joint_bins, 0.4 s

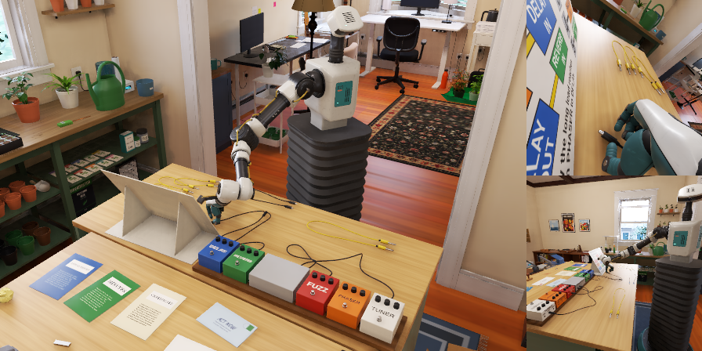R joints -3 56 68 42 -109 157, 180 -667 12, 0 -5 -100, -100 -7 0, 11, tips 18 29 107, 18 65 108, 7 44 74, -10 40 66, -21 39 60. Torso joints 430. Base. Camera 1642 -1120 1051, -80 37 -48, 42 91 0

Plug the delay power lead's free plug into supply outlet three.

133 121 119 119 132 123 28 128 128 128 128 128 128 128 128 128 128 128 128 128 128 128 128 128 128 128
